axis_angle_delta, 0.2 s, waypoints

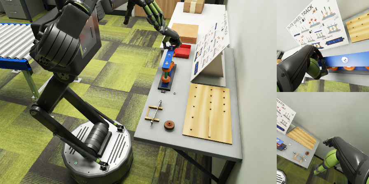R 405 -134 1282, 0 0 -100, 100 0 0, 96, tips 15 -12 123, 21 106 124, 4 106 125, -13 107 122, -28 104 102. L 458 287 942, 0 -1 -100, -90 -43 0, 10, tips 18 -29 106, 18 -66 108, 6 -44 74, -10 -40 66, -22 -39 60. Base. Camera 595 -816 1599, -22 71 -67, 96 27 -3

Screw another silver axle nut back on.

right position: 0.0 -0.1 0.0
left position: -0.1 0.0 0.0; rotation: 0.01 0.01 1.00 28.8; gripper: 1.1; thumb: 0.0 0.0 0.0; index: 0.0 0.0 0.0; middle: 0.0 0.0 -0.1; ring: 0.0 0.0 0.0; little: 0.0 0.0 -0.1
base: 0.0 0.0 0.0
